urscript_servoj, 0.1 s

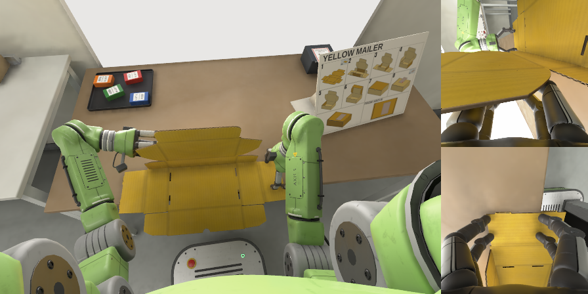R joints 10 -38 60 90 120 151 -69, 360 -233 757, -1 5 -100, -100 4 2, 80, tips 19 -48 146, 18 48 146, -18 48 147, -18 -47 146. L joints 21 -11 49 65 145 -159 -22, 442 107 871, -5 -95 -32, 13 31 -94, 0, tips 18 4 145, 18 -6 146, -18 -5 146, -18 5 146. Torso joints 612. Base. Camera 95 -6 1442, 49 -7 -87, -13 -99 0
servoj([0.1750, -0.6635, 1.0514, 1.5783, 2.1011, 2.6370, -1.2064]) # right
rq_move(93) # right
set_thumb([0.019, -0.048, 0.146]) # right
set_index([0.018, 0.048, 0.146]) # right
set_middle([-0.018, 0.048, 0.147]) # right
set_ring([-0.018, -0.047, 0.146]) # right
servoj([0.3669, -0.2000, 0.8584, 1.1287, 2.5262, -2.7768, -0.3869]) # left
rq_move(255) # left
set_thumb([0.018, 0.004, 0.145]) # left
set_index([0.018, -0.006, 0.146]) # left
set_middle([-0.018, -0.005, 0.146]) # left
set_ring([-0.018, 0.005, 0.146]) # left
set_torso([0.612])
set_base([0.000, 0.000, 0.0000])

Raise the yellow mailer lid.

servoj([0.1960, -0.6443, 0.9647, 1.6334, 2.1774, 2.5729, -1.1627]) # right
rq_move(122) # right
set_index([0.018, 0.043, 0.149]) # right
set_middle([-0.018, 0.047, 0.147]) # right
set_ring([-0.018, -0.051, 0.147]) # right
servoj([0.3865, -0.2778, 0.8728, 1.2112, 2.5371, -2.7897, -0.4516]) # left
set_thumb([0.018, -0.010, 0.138]) # left
set_index([0.018, 0.015, 0.134]) # left
set_middle([-0.018, 0.018, 0.133]) # left
set_ring([-0.018, -0.018, 0.133]) # left
set_torso([0.611])
